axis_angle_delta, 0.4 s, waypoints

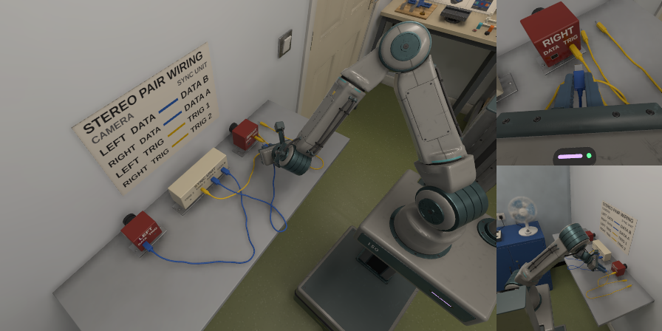R 156 -510 77, -30 -73 -61, -93 37 0, 15. Base. Camera 630 -76 821, -40 -46 -80, -72 70 -4

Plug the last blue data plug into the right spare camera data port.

position: 0.8 -2.4 -0.7; rotation: 0.00 -0.02 1.00 16.7; gripper: 0.0
